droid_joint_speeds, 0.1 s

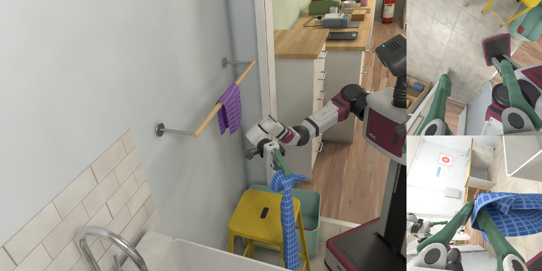R joints 71 8 69 86 -82 -130, 579 77 1060, -1 98 -18, -1 -18 -98, 2. L joints 16 147 99 -32 98 -170, 270 288 1138, 0 0 -100, 0 -100 0, 100. Torso joints 614. Camera 1024 827 1799, -21 -82 -54, -93 34 -15

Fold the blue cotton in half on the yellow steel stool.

[0.00, 0.00, 0.00, 0.00, 0.00, 0.00, 1.00, 0.00, 0.00, 0.00, 0.00, 0.00, 0.00, 0.00, 0.000]
